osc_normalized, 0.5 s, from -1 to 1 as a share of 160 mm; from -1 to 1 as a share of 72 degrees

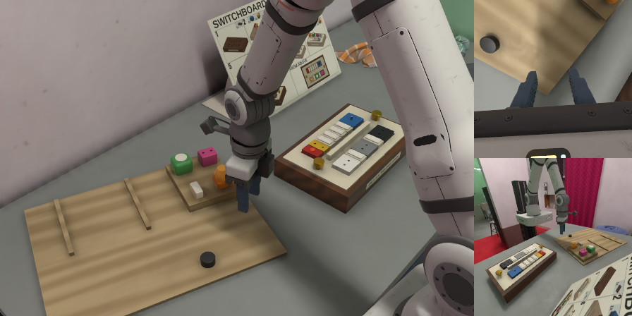R 506 -36 101, 1 -1 -100, 39 -92 1, 43. Base. Camera -36 465 788, 59 -51 -62, -66 -75 -1

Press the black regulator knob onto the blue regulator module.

[-0.052, 0.612, -0.189, 0.001, 0.002, 0.169, 0.21, 0.000, 0.000, 0.000]
